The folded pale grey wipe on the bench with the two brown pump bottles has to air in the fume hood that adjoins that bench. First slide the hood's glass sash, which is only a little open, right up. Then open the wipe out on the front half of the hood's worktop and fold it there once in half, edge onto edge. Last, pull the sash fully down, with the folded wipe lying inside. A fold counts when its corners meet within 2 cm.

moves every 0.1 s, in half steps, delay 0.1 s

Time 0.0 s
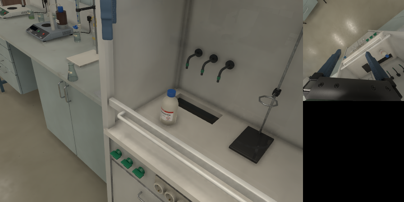C535 R484541368500600500495500600080e445512422

hold
R500502500
R500510500e500510500
R500520500e500520500
R500528500e500528500
R500534500e500534500
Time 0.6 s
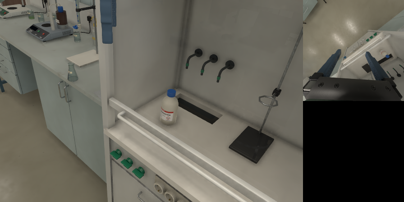C535 R484544368500600500495500600080e445514423

R500542500e499542502
R500550500e501546502
R500548500e501546502
R500546500e501544502
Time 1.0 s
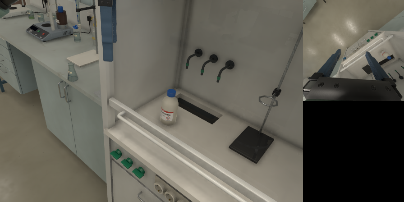C535 R484553368500600500495500600080e445523423

R500538500e500538500
R500538500e500538500
R500536500e500538500
R500536500e500536500
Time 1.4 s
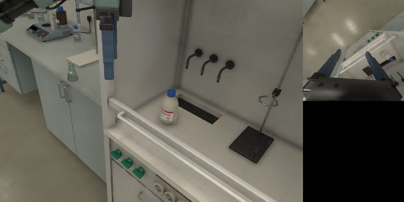C535 R484562368500600500495500600080e445532423

R500536500e500536500
R500536500e500536500
R500536500e500536500
R500536500e500536500
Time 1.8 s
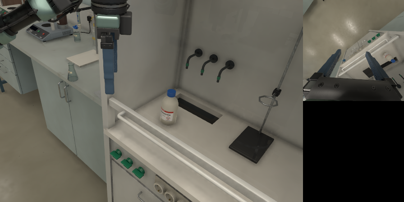C535 R484570368500600500495500600080e445540423

R500534500e498536499
R500538500e498538499
R500542500e500542500
R500540500e500540500
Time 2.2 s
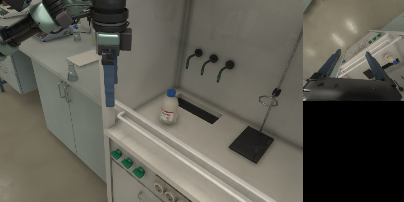C535 R484578368500600500495500600080e445548423

R500538500e500540500
R500540500e500540500
R500540500e500540500
R500538500e500538500
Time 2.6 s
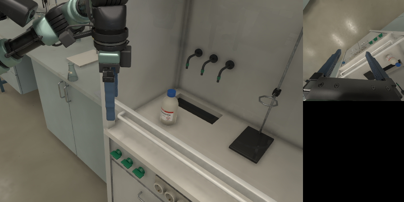C535 R484587368500600500495500600080e445557423

R500536500e500536500
R500536500e500538500
R500538500e500538500
R500536500e500538500
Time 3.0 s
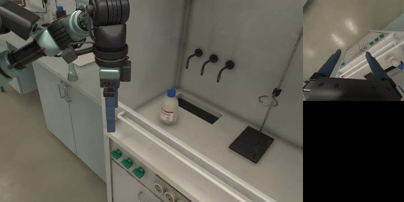C535 R484596368500600500495500600080e445566423

R500536500e500536500
R500532500e499534498
R500524500e497530495
R500514500e497520495
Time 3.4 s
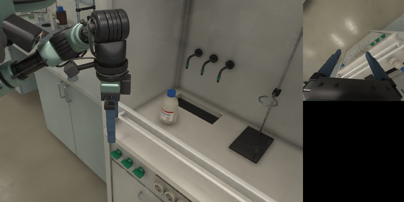C535 R484604368500600500495500600080e445574423

hold
hold
hold
hold
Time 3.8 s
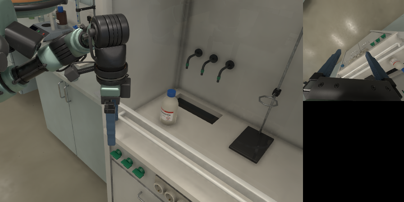C535 R484605368500600500495500600080e445576422

R507516504495496496500
R516534509490492493500
R530556517481484488500
R543576523474478482496
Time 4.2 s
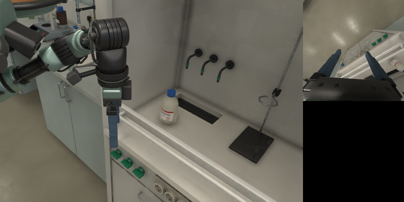C535 R485609369503600496492504600080e445578426

R551586525471474479500e484566593
R553586526469470477497e477570587
R555584526471468477500e474574576
R557582527471468477497e470576566
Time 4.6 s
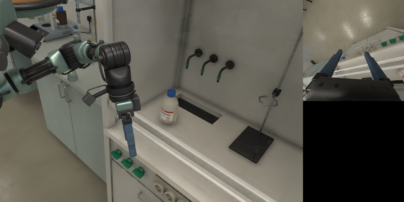C535 R496626374521595478475527593073e442592445

R559578525474466476500
R559572525478462475496
R558562523480462475500
R557552520484462475495
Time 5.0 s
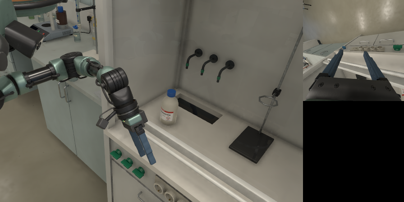C535 R509644380544584469460550577066e436608457

R555540520489460474500
R550528514491460474493e504530493
R545514511492458477500
R539502509492456477494
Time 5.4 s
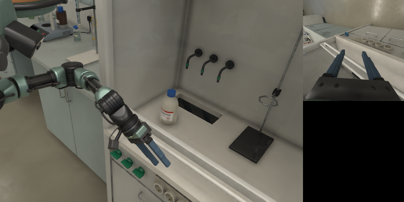C535 R520653384567571478451565558054e434618458

R531496507485452481500
R521494506475450485500e520534468
R514496508467448486500e515538469
R510500509462448487500e511560462
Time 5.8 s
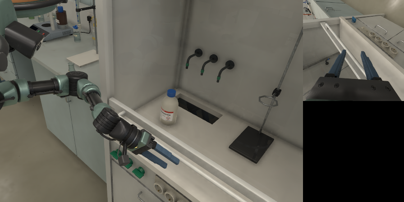C535 R527653385581559496445578530048e438625452

R508502509461448483500e502592449
R506502508464450479500e494608436
R508502509467454476500e488602428
R516502511474458476500e486586427
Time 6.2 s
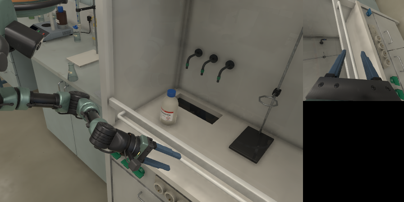C535 R529653387586550513452586486048e439643441

R537514517484472483500e486560440
R555524518495488490500e489538457
R551522517e494522469
R538516511501500498460e496514478
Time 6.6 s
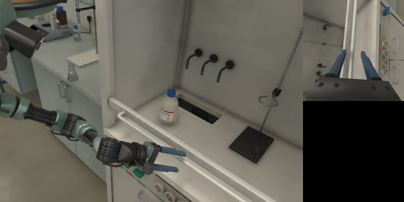C535 R536656390587542526468588465048e436657428

R521508506500502500460e499508487
R506502500500502500460e499504498
R500500500500500500467
R499502498500500500500
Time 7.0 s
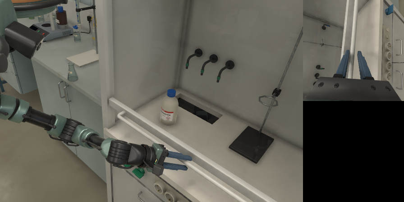C535 R542658392587541525468588465019e436659425

hold
hold
hold
R497490495e500502492
R497468495e506498485
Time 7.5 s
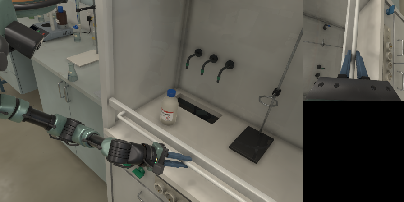C535 R542657392588541525469588465014e436659425

R497428495
R497388495
R497366495
R495360494e544430498
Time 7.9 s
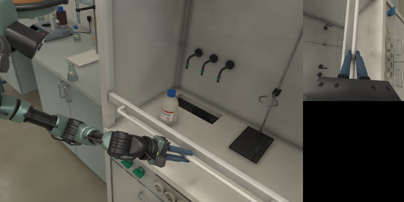C535 R542648392586543526467587464014e440656423

R495366494e540428499
R497372495e535428495
R497376495e531426492
R497376495e528424489
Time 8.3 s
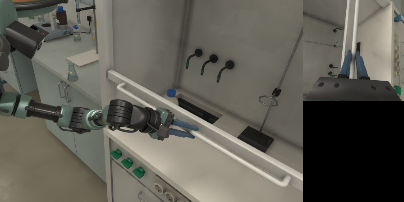C535 R542621392586543526467587464014e449640421

R497374495e523424486
R497376495e519418485
R497376495
R497376495
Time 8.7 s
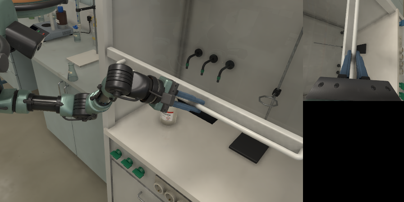C535 R542597392586543526467587464014e454623418

R497376495
R497378495e495406480
R497386495e489414482
R497398495e485422479
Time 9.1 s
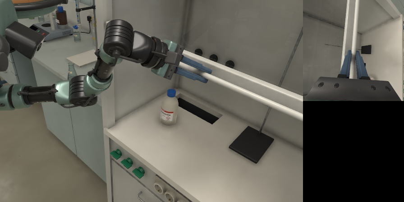C535 R542573392586543526467587464014e455603412

R497422495
R497446495
R497472497
hold
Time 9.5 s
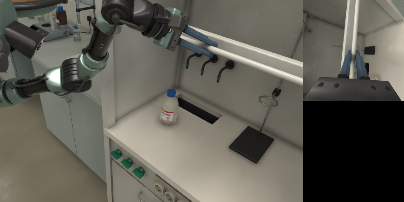C535 R542557392587543526467588464014e452589407

hold
R499490498501502496532
hold
hold
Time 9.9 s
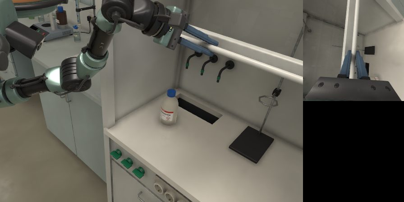C535 R542556392587542525468588465020e452589407

hold
hold
hold
R490498497
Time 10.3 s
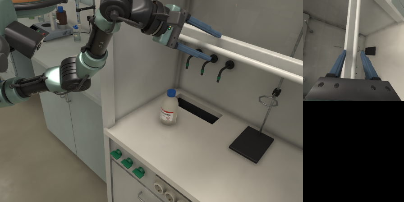C535 R542556392587541525468588465046e452589407

R477492493
R458492494502502499500
R440498499509508496500
R444526515516514494500
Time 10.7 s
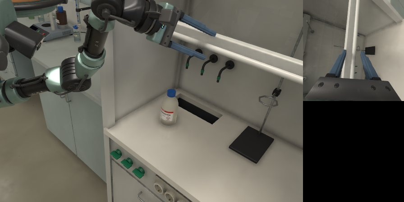C535 R536555390588541525469589466046e453590409

R469562537524520495500e505586583
R487588552530524498500e493600598
R490604562530522504497
R492616577530520511496
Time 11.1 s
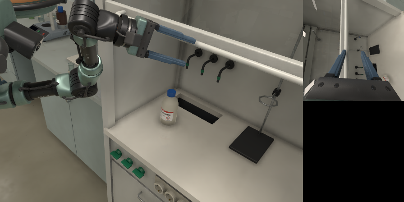C535 R527563394594530516471595488048e453607424

R488618590529518517500e460588580
R509472505486488498500e510468478
R503490511496496499500e504496495
R497514518511510499507
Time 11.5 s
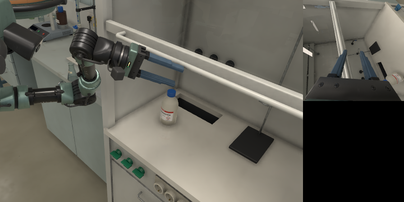C535 R524581398595532504468594513041e450619433

hold
R506508502
R506506502495496503500
R507500504489492503500
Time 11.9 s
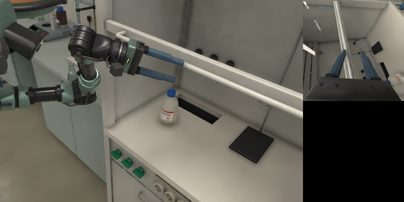C535 R524578399596528505471595513047e449622436

R510494507482484503505
R514486508474478503500
R515484504470476502500
R522492504471474500500
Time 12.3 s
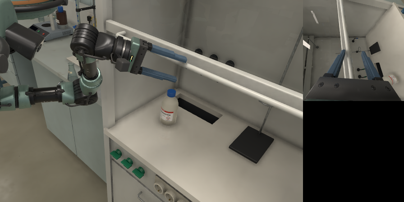C535 R525577400595530509470595501052e451620432

R528502504473476499500
R528504504477480500500
R520504504484488499500
R508502500492494498500
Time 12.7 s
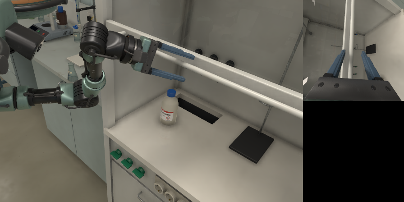C535 R531576401592534520472592473052e453617425

Re499498504
R500500500
R499500502500500500460
R500502500500500500460
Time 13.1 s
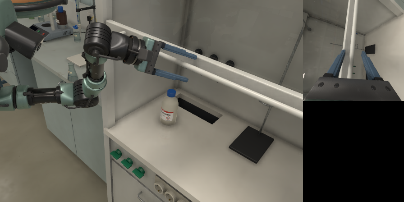C535 R532576401592534522473591469052e453616425

R500500500500500500460
R500500500500500500462
hold
hold
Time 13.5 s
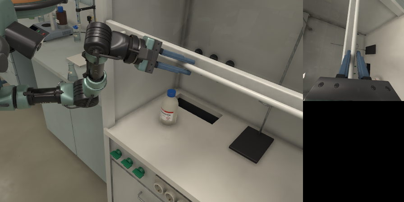C535 R532575401592533522474592469014e453616425

R497502497499500502500
R497490497
R497472497
R497442495
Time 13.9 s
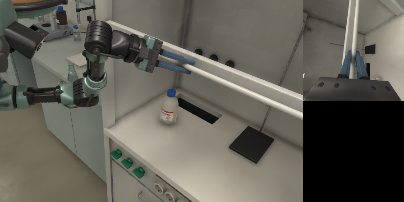C535 R532575401591535522473591469014e453615424

R497422495
R495418494
R495434496e496448491
R495450494e494464498
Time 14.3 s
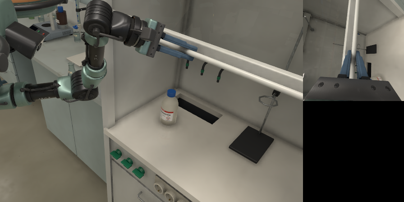C535 R532564401591536522472591469014e454605421

R495464496
R495476494
hold
hold
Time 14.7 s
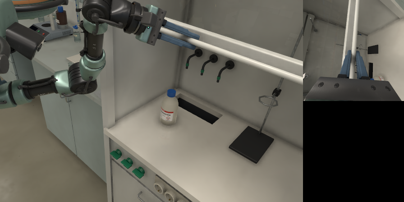C535 R532557401591536522472591469014e453599420

R497496495501502496532
hold
hold
hold
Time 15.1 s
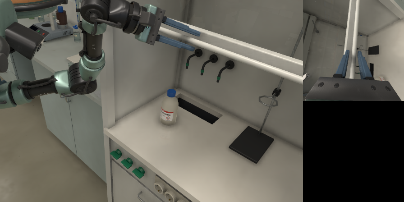C535 R532557401592534521473591470033e453600420

R501502502
hold
R494498498
R480494496
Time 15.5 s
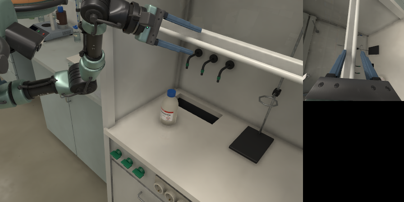C535 R532557401592534521473591470046e453600420

R459488490
R432482484
R421496484e495492511
R440542493e488512555
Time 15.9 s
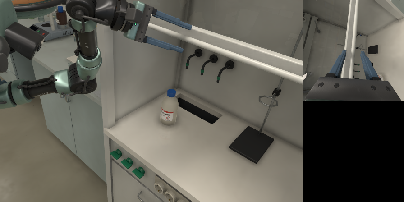C535 R523554399592534521473592470046e453599420

R465584505e484532579
R482606511499500504500e484554570
R495610517502506509500e487576552
R513602529506514516500e483576545
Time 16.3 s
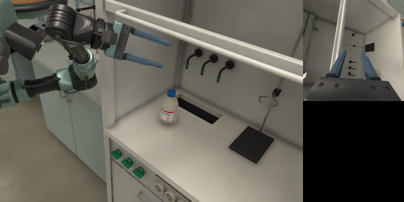C535 R513569399592534521473592470046e450606433

R525594543510522522500e475570549
R531590553514530525500e469564549
R523586557516538525500e459560555
R504582557519544522500
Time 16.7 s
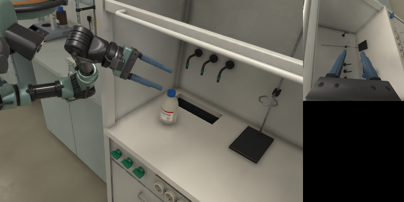C535 R518590407588546510457588482046e445621444

R479576558523548515497
R455570554525548507500
R438562551527548500500
R424552547528544496500
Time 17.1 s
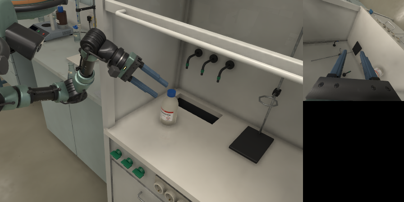C535 R514607420582555488446583514043e433636455

R416544545527538491500e416562532
R411538543529534487500
R407534542529532486500
R407530542532528484500
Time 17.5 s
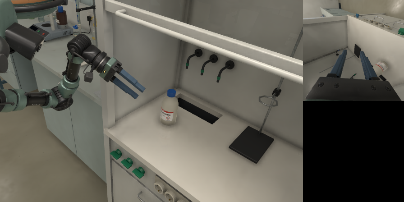C535 R496617430581553475461580545043e414651462

R408528544534524485497
R409528547536520483500
R412530552538518484500e422546482
R413532556541516487500e413536483
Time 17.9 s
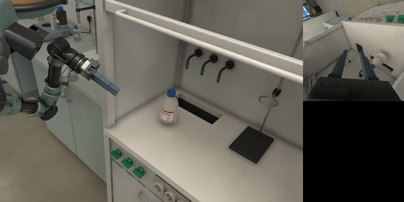C535 R476624439583548473482570569040e397663459

R417532564545512488500e417530478
R422536567549512489500e420526473
R431540574554510493500e431524472
R439542582559508496500e439516474
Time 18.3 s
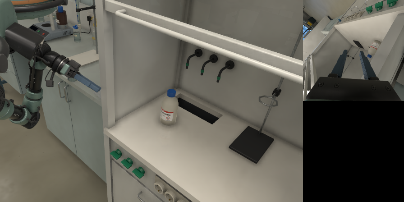C535 R457631453586547480496544590040e378671454

R449546589562508501497e453510476
R460550595562510508500e471506483
R472552598561510513500e483502493
R480552598559512519500
